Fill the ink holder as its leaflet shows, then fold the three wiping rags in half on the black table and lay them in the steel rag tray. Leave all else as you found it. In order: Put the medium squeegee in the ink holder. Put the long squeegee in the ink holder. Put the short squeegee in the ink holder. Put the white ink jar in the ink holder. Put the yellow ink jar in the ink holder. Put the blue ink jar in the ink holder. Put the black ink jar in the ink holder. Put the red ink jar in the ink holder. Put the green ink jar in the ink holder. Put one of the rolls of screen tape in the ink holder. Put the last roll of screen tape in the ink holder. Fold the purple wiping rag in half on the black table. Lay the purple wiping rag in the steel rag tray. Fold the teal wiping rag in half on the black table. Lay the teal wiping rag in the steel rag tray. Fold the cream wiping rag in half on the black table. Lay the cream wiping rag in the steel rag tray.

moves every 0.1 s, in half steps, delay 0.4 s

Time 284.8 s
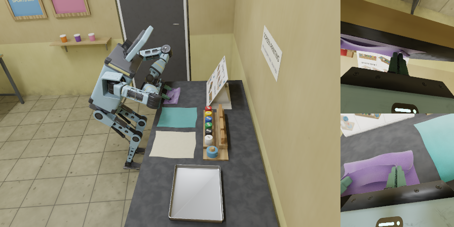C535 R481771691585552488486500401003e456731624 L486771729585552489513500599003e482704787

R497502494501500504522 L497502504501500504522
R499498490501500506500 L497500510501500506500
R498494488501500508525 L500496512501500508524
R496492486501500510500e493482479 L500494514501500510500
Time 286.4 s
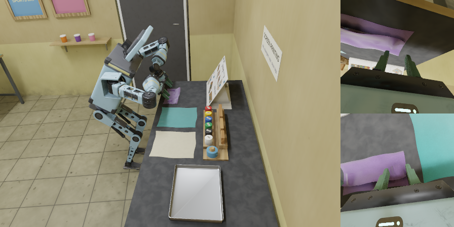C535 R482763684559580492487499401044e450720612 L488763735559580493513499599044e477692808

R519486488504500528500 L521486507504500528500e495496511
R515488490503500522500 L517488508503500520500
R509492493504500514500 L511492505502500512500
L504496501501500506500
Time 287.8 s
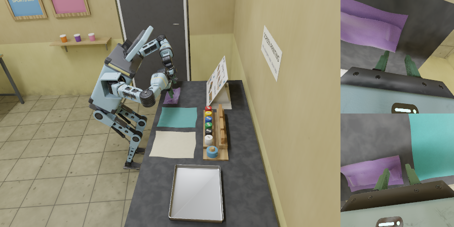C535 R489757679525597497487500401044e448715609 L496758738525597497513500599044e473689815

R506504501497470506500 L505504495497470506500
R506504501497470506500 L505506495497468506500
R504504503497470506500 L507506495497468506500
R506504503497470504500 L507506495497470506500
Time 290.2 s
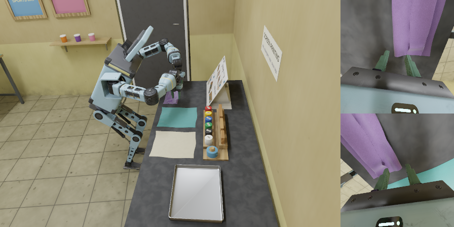C535 R496765681500600499593500464044e454717617 L504765731500600500407500536044e478694803

R500506500500490500500 L504508498500490500500
R500502500
hold
hold
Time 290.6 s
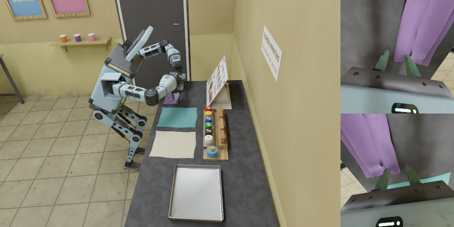C535 R497769681500600499599500483044e454719618 L504769729499600500401499516044e479696801

R500506500 L500504500
R502516500 L500512500
R502522500 L500520500
R502524502 L500520500
R502520500 L500516500
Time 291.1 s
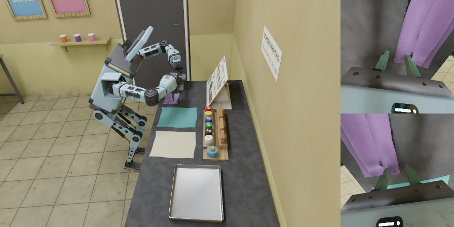C535 R497769681500600499599500486044e454719618 L505770729500600500401500513044e479697800

R502512500 L500512500
R500506500 L500508500
R500506500 L500506500
hold
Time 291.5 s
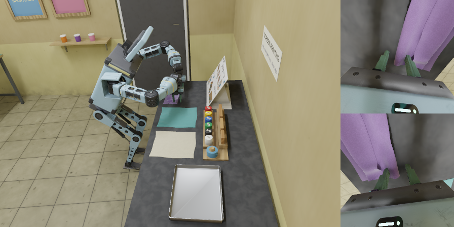C535 R497774681500600499599500486044e454721618 L505774729499600500401499513044e480699800

hold
R502506500500500500494 L500506500500500500495
hold
hold
hold
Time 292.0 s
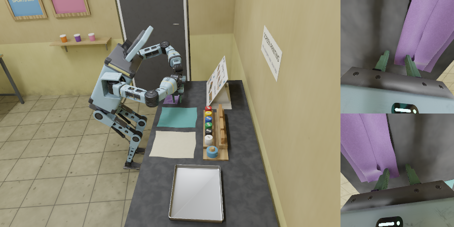C535 R497775681500600499599500486044e454722618 L505775729499600500401499513044e480700800

R504504499500500498494 L502506500500500498494
hold
L504504499
R506506497
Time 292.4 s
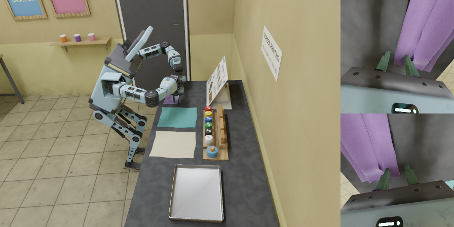C535 R497775682499600499599501486039e454722618 L504775729499600500401499513039e480700800

R506506497500500500494 L502506500500500500494
hold
R506504499
hold
R506504497500500498494 L504504499500500498494
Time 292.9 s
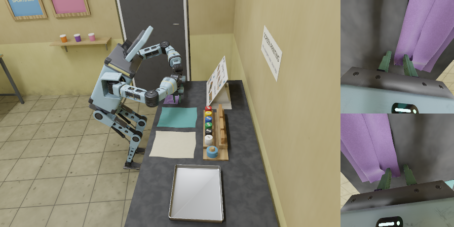C535 R497775682499600499599500486034e454722618 L504775729499600500401499513033e480700800

hold
hold
R504506498 L502506500
R504506498500500498494 L502506500500500500495
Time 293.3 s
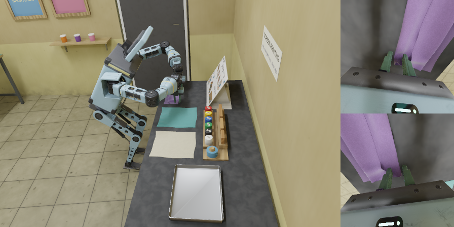C535 R498775682499600499599501486028e454722619 L504775729499600500401499513028e480700800

R506506497
hold
hold
R504506498500500500493 L504504501500500498494
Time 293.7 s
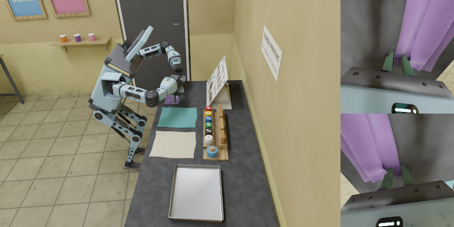C535 R498775681499600499599501486018e454722619 L504775729500600500401499513017e480699799

hold
L502506502500500500497
hold
R502504498500500500496 L502506500500500500497
R504506498
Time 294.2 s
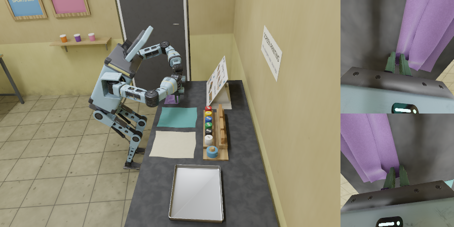C535 R498775681500600499599500486012e454722619 L504775729500600500401499513012e480699799

L500506500500502500504
hold
R504506499500500498495 L498506502500500500495
hold
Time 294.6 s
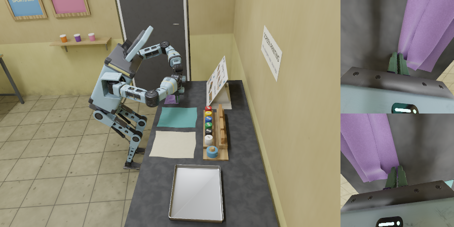C535 R498775681499600499599500486005e454722619 L505775729500600500401500513004e480700800

hold
R502504498
hold
hold
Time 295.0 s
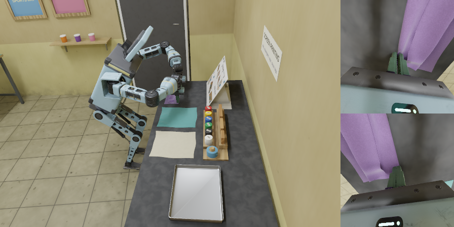C535 R499775681500600499599500486000e454722619 L505775729500600500401500513004e480700800

R502506500
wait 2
R502500498
R502498498502500500514
R500492498502500500507
R498488498500500500516
R498488500500500500500
R498494502500500500525
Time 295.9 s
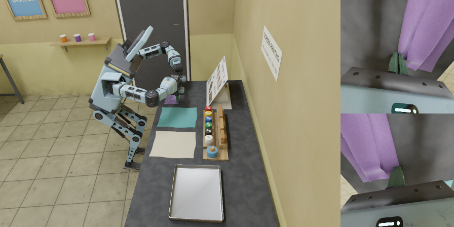C535 R498774681500600499599500486000e454722619 L505775729500600500401500513002e480699800

hold
R498498500500500500510
hold
R500498500
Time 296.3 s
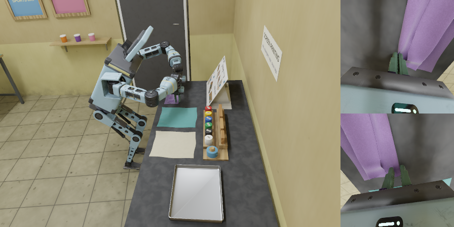C535 R498772681500600500599500486020e454721618 L505775729500600500401500513002e480699800

hold
hold
hold
R502504502
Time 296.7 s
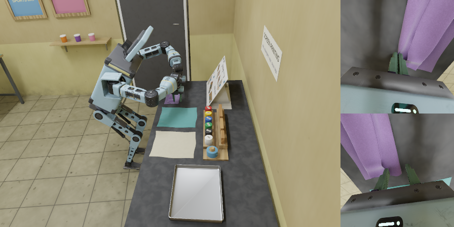C535 R498772681500600500599500486044e454721618 L505775729500600500401500513002e480699800

R506512503
R508514503
R504512499
R500508500
R500508500
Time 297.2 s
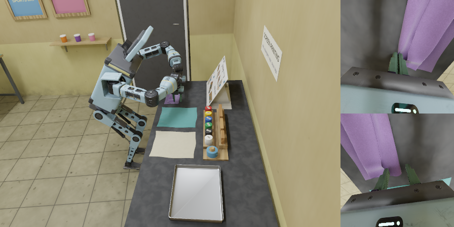C535 R498772681500600500599500486044e454721618 L505775729500600500401500513002e480699800

R500508500
R500510500
hold
hold
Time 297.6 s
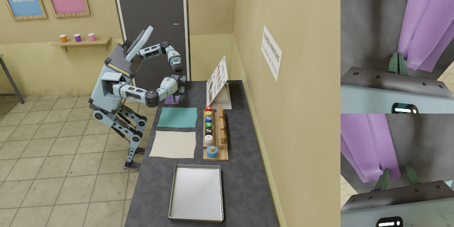C535 R499774682500600500599500486044e454722619 L505775729500600500401500513002e480699800

hold
R500508500
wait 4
R500508500500500500496
hold
hold
hold
R502508500502500498495
hold
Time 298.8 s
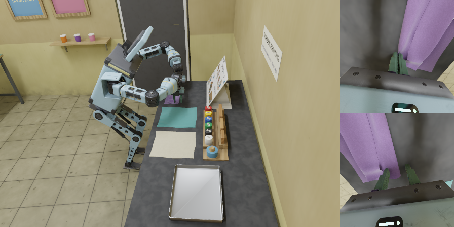C535 R499775682499600500599501487044e455723619 L505775729500600500401500513002e480699800

hold
hold
R502508498500502498496
hold
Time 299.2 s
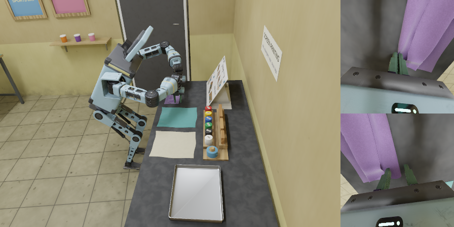C535 R499775682499600501599501487036e454723619 L505775729500600500401501513002e480699800

R504508499500500498495
hold
hold
hold
R504508498500500500495
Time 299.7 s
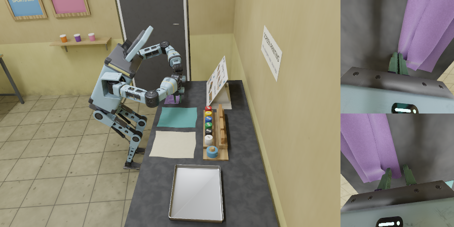C535 R499775682500600500599500486033e454723618 L505775729500600500401501513002e480699800

hold
R504506498500500498496
R504508498
R504508498500500498495
hold
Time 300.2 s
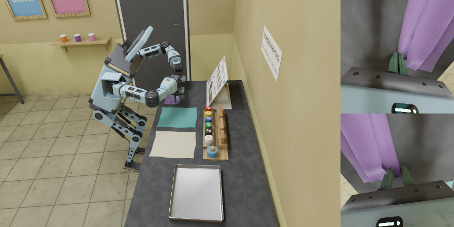C535 R499775682499600500599501486024e454723619 L505775729501600500401501513002e480699800

hold
hold
R504508498500500498495
hold
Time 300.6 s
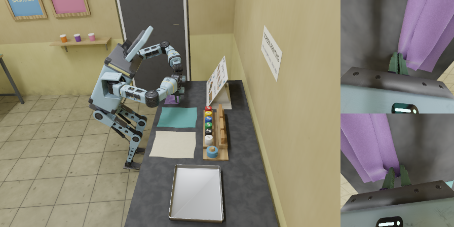C535 R499775682499600500599501487016e454723619 L505775729501600500401501513002e480699800

R504508498500502500497
hold
R502508498500500498497
hold
R500508498500500500497
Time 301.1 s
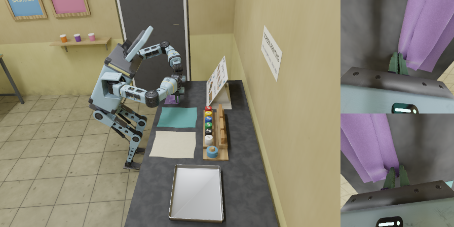C535 R499775682500600501599500487013e454723619 L505775729500600500401501513002e480699800

hold
hold
hold
hold
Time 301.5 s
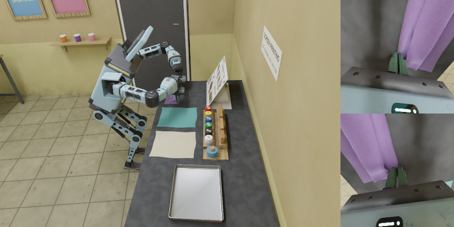C535 R499775682500600501599500486007e454723618 L505775729500600500401500513002e480699800

R500510498
hold
R500508498
hold
hold
hold
hold
hold
R500510498
hold
R500508498
hold
hold
hold
hold
hold
hold
hold
R500510498
hold
R500508498
hold
hold
hold
hold
hold
hold
hold
hold
R500510498
hold
R500508498
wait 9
R500510498
hold
R500508498
hold
hold
hold
hold
hold
hold
hold
L500504502
R500506498498500500500 L500502502
R500500500 L500498502
R502494500 L500492502502500502500
R504486498 L504482501
R506476497500500498500 L508474499
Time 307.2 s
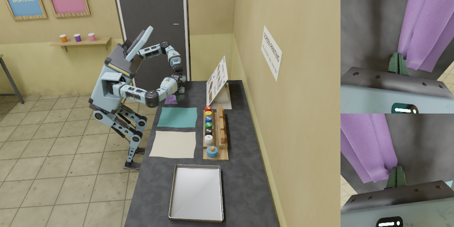C535 R499775682500600501599500486002e454723618 L505775729500600500401500513002e480699800

R510470497 L512470498500500498500
R514466496498498496500 L516466498499500496500
R520462497497498494500 L520462499499500496500
R522458497 L520460499501500496500
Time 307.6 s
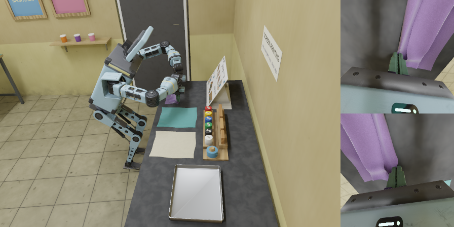C535 R499773682500600500599500486002e455722619 L505773729499600500401499513002e480699800

R524458497499500496500 L522460499501500496500
R524462497499500494500 L524460497499500494500
R524462497499500494500 L524462497499500494500
R524464495 L524464497499500496500
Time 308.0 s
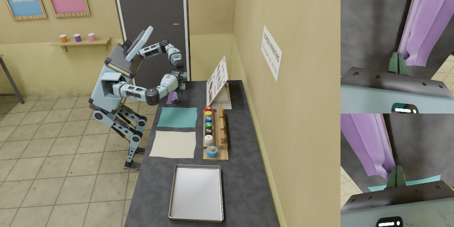C535 R502766681503600499599497487002e455718620 L509765729502600500401502513002e479696799

R524466495499500496500 L526464497499500496500
R526466497497500494500e506472513 L528464496499500496500
R528466496 L530466496499500496500
R528466496499500496500 L530466496501500496500
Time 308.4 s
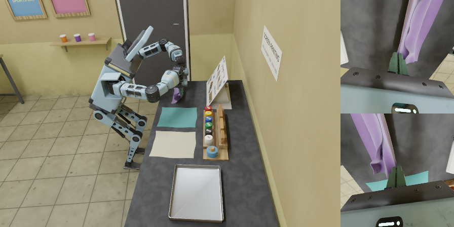C535 R508757681506600499599493487002e456714622 L514756728505600500401505513002e478692798

R528466496 L530468496501500496500
R528466496499500496500 L528468494499500496500
R528468496499500496500 L528468496499500496500
R526470495499500496500 L528468496499500496500
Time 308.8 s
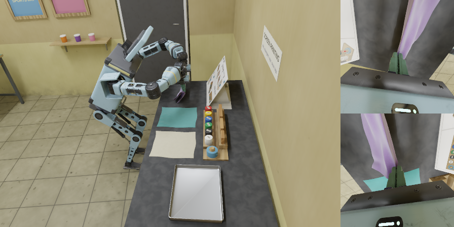C535 R513749680509600498599491487002e458709624 L520748727508600499401508513002e478690796

R522474495499500496500 L524474495499500496500
R516480498 L518480498
R512484500498500498500 L512486500
R508490499 L508492501500500498500
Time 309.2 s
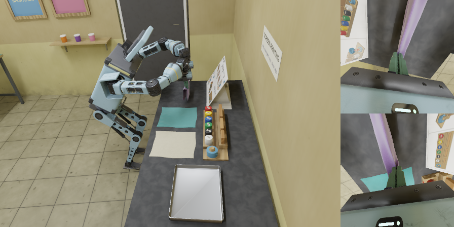C535 R520741679512599498598488487002e459705628 L526741726510599499401510513002e478688792

R502496500 L504496499e496488497
Le496490499
R500500500
hold
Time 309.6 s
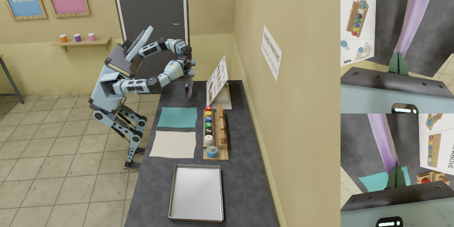C535 R523737679513599498598486487002e460702631 L530736726512599499402512513002e478686789

hold
hold
hold
hold
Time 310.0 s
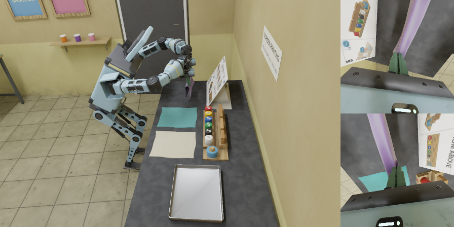C535 R524736678514599498598486487002e460702631 L531735725513599499402513513002e477685788

hold
hold
hold
hold
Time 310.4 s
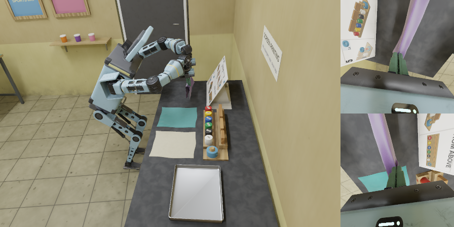C535 R524736678514599498598486487002e460702631 L531736725513599499402513513002e477685788

hold
hold
hold
hold
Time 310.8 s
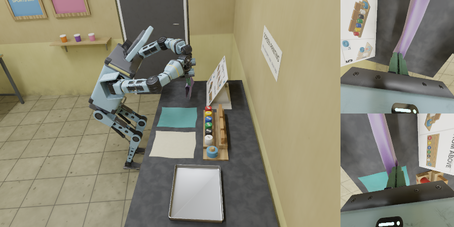C535 R524736678514599498598486487002e460702631 L531736725513599499402513513002e477685788

hold
hold
R498502500 L498504502
R494508499 L496508502
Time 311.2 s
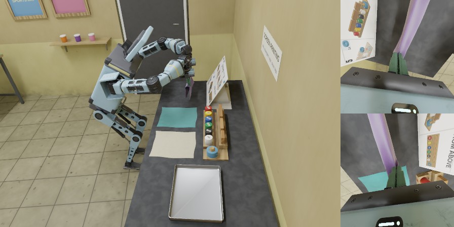C535 R524736678514599498598486487002e460702631 L531736725513599499402513513002e477685788

R492514497 L492512503
R488520498502500500500 L488518504500500498500
R484524498502502498500 L482524504
R478526499 L476526505500500498500
R474526499500500498500 L474526505
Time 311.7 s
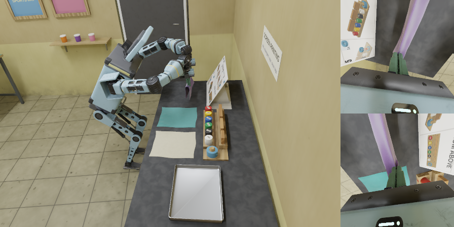C535 R523737679514599498598486487002e460703631 L530737726513599499402513513002e477685789

R470524502499500496500e489510473 L473526508499500496500
R468524500498500496500e489506475 L469526508499500496500
R466524500498500496500 L465526507501500496500
R466524502499500494500 L465526507501500494500
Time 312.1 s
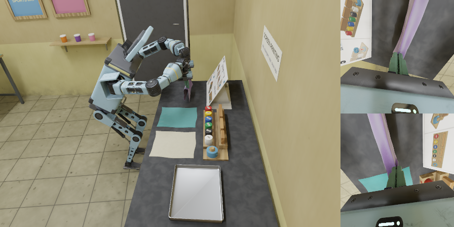C535 R520742678515599499598485486002e458706626 L526741726514599498402514513002e477686793

R466526502499500494500 L467526508499498494500
R464530503497500494500 L467528508499498494500
R464532503497500494500 L465530507501500494500
R464532503499500494500 L465532507501500494500
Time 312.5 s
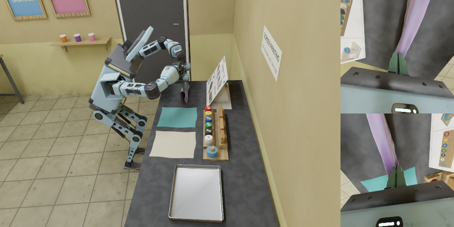C535 R513747679518598498597482487002e456708621 L519747727517599498402517514002e477687798

R464530501499502494500 L465532507499500494500
R464530503497502494500 L467530508499500494500
R468528502498500496500 L469528508499500494500e497496508
R472526502498500496500 L470526506501500494500
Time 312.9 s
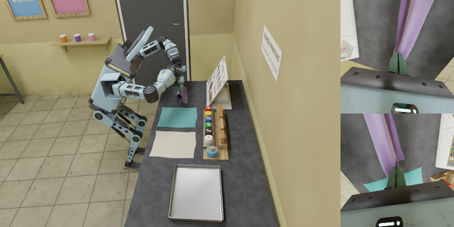C535 R506753680522597498597478487002e453712616 L513753728521598497403521513002e476688803

R474526501498500496500 L472524504501500494500
R474524503499500496500 L474524503
R476522503499500496500 L474520505499498496500
R476522501498500496500 L474520505
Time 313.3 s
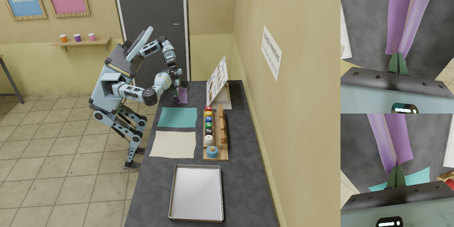C535 R497760682527596497595473487002e451716613 L504760730526596496404526513002e476688806

R476522501 L476520505499500496500
R476522501499500496500 L476520505501500496500
R476522501e496504497 L477522507501500496500
R480518501498502498500 L478520505
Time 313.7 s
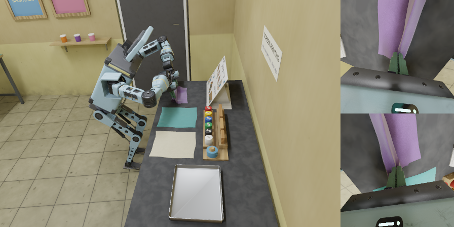C535 R493764682530595497595470487002e450718611 L499765730529596496405529513002e476689806

R484514502498502498500 L482516504500500498500
R488512502500500498500 L486512504
R492508499 L492508503
hold
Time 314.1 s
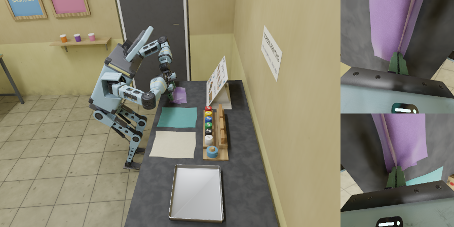C535 R487770683533594497594467488002e449721610 L493770731532595496406533513002e476690806

R500502498498500500500 L498508502502498500500
hold
hold
R500498498498500500504 L498506502502500504515
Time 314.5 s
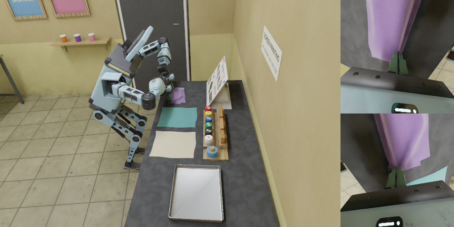C535 R484772684534594497593466487002e449722610 L490771731534594495407534513002e476691806

R500496498498500502510 L498504502503500506512
R498494498501500506500 L500500500503500508500
R498490500501500508513 L498494498503500510513
R498488500499502510500 L496492497504500512500
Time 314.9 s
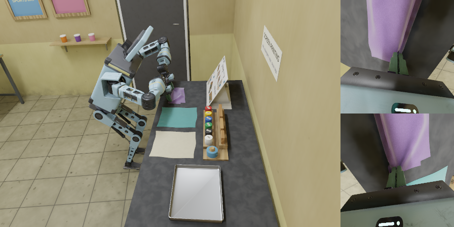C535 R484772684534594496593466487002e449722610 L490771731534594495407535512002e477691806

R494488503500502512514 L496490499502500512520
R492488501502500514500 L494488501502500514500
R492486501502500516505 L492486501502500516503e496490502
R492484501503500520500 L494484499502500518500
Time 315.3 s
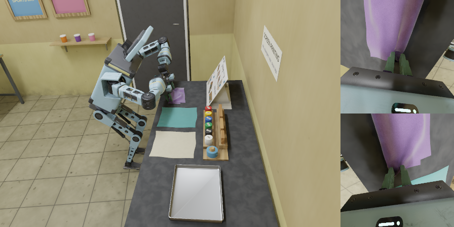C535 R483771683531595496594468487018e449721610 L490771732530595497406530513014e477691806

R494484501503500520500 L494484499503500520500
R494484501503500520500 L496484501503500522500
R494484501503500520500 L496484502503500520500
R496486502502500516500 L498488500502500514500
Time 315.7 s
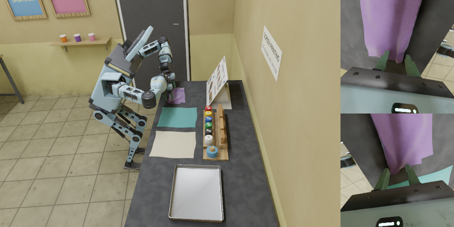C535 R482768683520598497597479486043e450719611 L488768732519598498403519513043e476690806

R498490500501500510500 L498492500501500510500
R500496500501500506500
R500500500
hold
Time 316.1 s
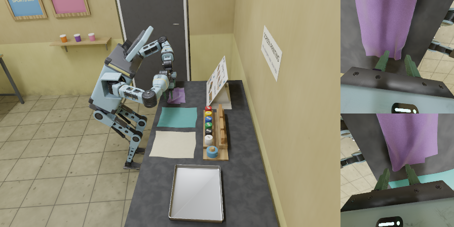C535 R480764684505600499599495486043e451718612 L487765732504600500401504514043e476690806

hold
R498504502 L498504500
R499508504 L496508501
R495514507502500500500 L492512503
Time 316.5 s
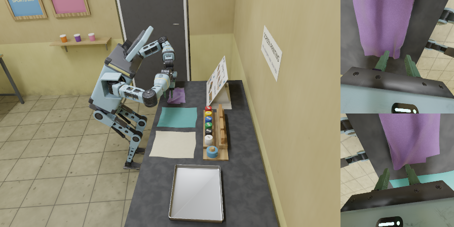C535 R480763684500600499599500486043e451718613 L487764732499600501401499514043e476691806

R493516507 L491514505
R493518507 L491514505
R495518507 L492514503
R497516506 L494512501
